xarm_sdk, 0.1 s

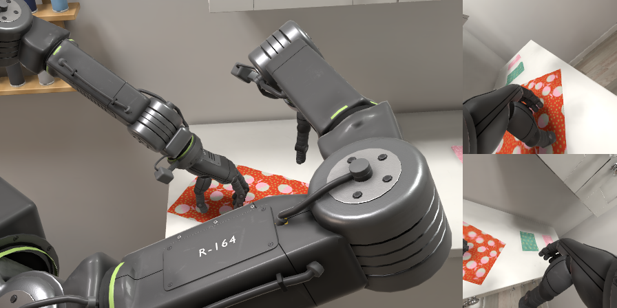R 548 -160 1085, 0 0 -100, 100 2 0, 76, tips 13 -5 104, 18 83 106, 3 84 105, -10 84 102, -24 84 88. L 524 29 875, 0 0 -100, -76 65 0, 45, tips 13 -10 105, 17 -67 105, 3 -67 105, -10 -68 102, -23 -70 91. Camera -63 -586 1606, 57 57 -59, 68 -73 -4
right.set_servo_cartesian([548.3, -159.9, 1084.8, -179.8, 0.0, 91.0])
right.set_gripper_position(800)
right.move_thumb(12.7, -5.0, 104.4)
right.move_index(17.6, 82.8, 105.6)
right.move_middle(3.3, 84.0, 105.3)
right.move_ring(-10.5, 84.0, 102.3)
right.move_little(-23.7, 83.8, 87.9)
left.set_servo_cartesian([523.9, 29.3, 874.7, 179.9, 0.2, -130.4])
left.set_gripper_position(474)
left.move_thumb(13.0, -9.7, 104.7)
left.move_index(17.5, -67.2, 105.2)
left.move_middle(3.4, -67.2, 104.8)
left.move_ring(-10.4, -68.1, 102.2)
left.move_little(-23.0, -69.9, 91.5)

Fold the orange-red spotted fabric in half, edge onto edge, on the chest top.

right.set_servo_cartesian([557.9, -140.6, 1052.3, -179.7, 0.0, 94.0])
right.set_gripper_position(582)
right.move_thumb(12.7, 6.4, 104.4)
right.move_index(17.7, 71.4, 105.5)
right.move_middle(3.3, 72.0, 105.3)
right.move_ring(-10.5, 71.9, 102.3)
right.move_little(-23.2, 77.8, 90.9)
left.set_servo_cartesian([525.3, 33.0, 893.1, 179.9, 0.2, -123.7])
left.set_gripper_position(470)
left.move_thumb(12.9, -10.7, 104.7)
left.move_index(17.6, -67.8, 105.2)
left.move_middle(3.4, -67.3, 104.8)
left.move_ring(-10.5, -67.9, 102.2)
left.move_little(-23.4, -69.4, 91.3)
